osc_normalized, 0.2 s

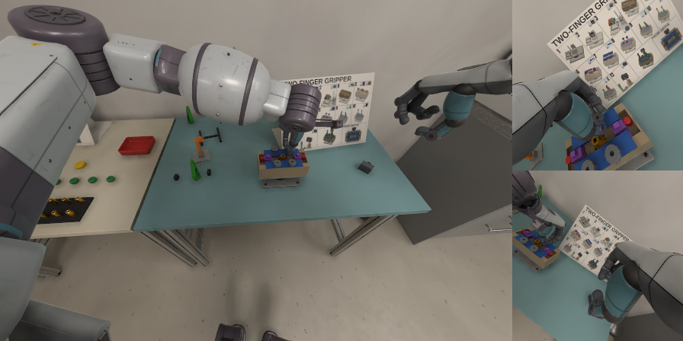R 614 -299 299, 0 0 -100, 90 43 0, 13, tips 24 34 133, 26 82 135, 9 54 93. L 686 -21 130, 2 1 -100, -99 -15 -2, 19, tips 22 -38 153, 33 -76 154, 9 -78 154. Base. Head 11 51. Camera 202 13 561, 62 12 -77, 18 -98 0

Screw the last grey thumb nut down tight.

[0.000, 0.000, 0.000, 0.000, 0.000, 0.000, 0.77, 0.000, 0.000, 0.000, 0.000, 0.000, 0.000, 0.000, 0.000, 0.000, -0.002, 0.001, -0.001, 0.003, -0.001, -0.601, 0.98, 0.007, -0.052, -0.025, 0.001, 0.029, -0.013, -0.007, 0.025, -0.013, 0.000, 0.000, 0.000, 0.000, 0.000]
